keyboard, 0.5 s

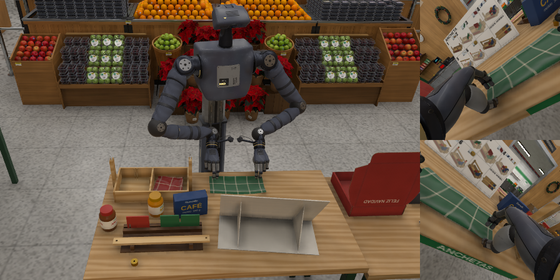R 55 1206 1474, 1 94 -34, 4 -34 -94, 31, tips 15 24 124, 24 69 126, 7 69 125, -10 40 66, -22 40 59. L 275 1208 1482, 1 94 -34, -3 34 94, 31, tips 15 -24 124, 23 -70 125, 6 -70 125, -10 -41 64, -22 -39 59. Base. Camera 1231, 1 56 83, 100 -2 0

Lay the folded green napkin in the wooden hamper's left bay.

R> r26 w12 i4 x1 little 0 -1 1 L> a1 r26 w13 i4
